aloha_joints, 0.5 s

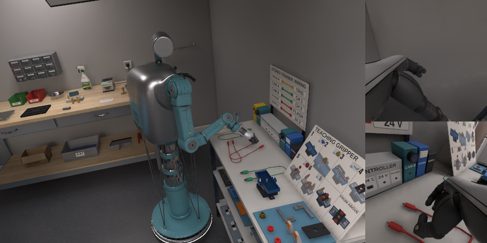R joints -6 8 -4 114 -31 -77 100, 421 -341 51, 51 6 -86, 11 -99 0, 11, tips 17 27 106, 18 62 106, 6 43 73. L joints -28 51 35 134 57 -54 67, 399 361 263, 39 -60 -70, -84 -54 0, 96, tips 15 12 123, 21 -106 124, 4 -106 125. Torso joints 420. Base. Camera -475 -1414 933, 35 82 -45, 88 -45 -13
[-0.495, 0.890, 0.608, 2.334, 0.992, -0.937, 1.170, 1.00, 0.015, 0.012, 0.123, 0.021, -0.106, 0.124, 0.004, -0.106, 0.125, -0.098, 0.139, -0.069, 1.982, -0.539, -1.346, 1.753, 0.11, 0.017, 0.027, 0.106, 0.018, 0.062, 0.106, 0.006, 0.043, 0.073, 0.420, 0.000, 0.000, 0.000]

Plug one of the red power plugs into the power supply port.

[-0.495, 0.891, 0.609, 2.335, 0.993, -0.937, 1.170, 1.00, 0.015, 0.012, 0.123, 0.021, -0.106, 0.124, 0.004, -0.106, 0.125, -0.085, 0.147, -0.077, 1.966, -0.537, -1.356, 1.765, 0.10, 0.017, 0.028, 0.107, 0.018, 0.065, 0.107, 0.006, 0.043, 0.074, 0.420, 0.000, 0.000, 0.000]
